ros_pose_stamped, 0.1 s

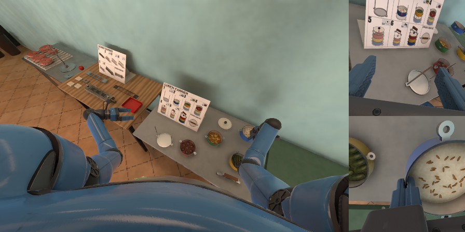R 486 -492 960, -1 1 -100, 98 -19 -1, 4. L 508 378 1087, 44 -79 -43, -75 -58 31, 94. Base. Camera 100 9 1758, 54 7 -84, 14 -99 0
right_pose: {position: {x: 0.4856, y: -0.4918, z: 0.9602}, orientation: {x: -0.770, y: -0.638, z: 0.002, w: 0.005}}
right_gripper: {position: 0.0035}
left_pose: {position: {x: 0.5081, y: 0.3777, z: 1.0867}, orientation: {x: 0.792, y: -0.294, z: 0.406, w: 0.348}}
left_gripper: {position: 0.0940}
base: {forward: 0.0000, left: 0.0000, turn_left: 0.000}

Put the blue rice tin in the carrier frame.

right_pose: {position: {x: 0.4865, y: -0.4897, z: 0.9668}, orientation: {x: -0.770, y: -0.638, z: 0.000, w: 0.003}}
right_gripper: {position: 0.0000}
left_pose: {position: {x: 0.5078, y: 0.3780, z: 1.0867}, orientation: {x: 0.792, y: -0.294, z: 0.406, w: 0.348}}
